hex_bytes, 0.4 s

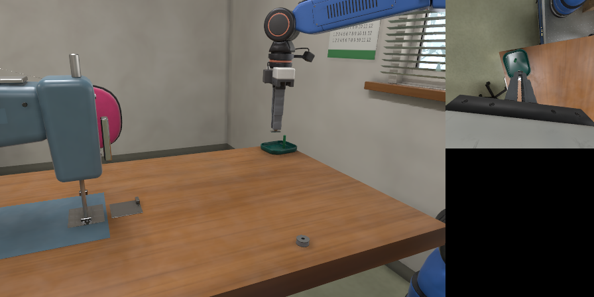R 161 217 916, 0 100 0, 9 0 -100, 9. Camera 299, 1 30 95, 100 -2 0

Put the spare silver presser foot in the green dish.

81B7C596F800800800FFF
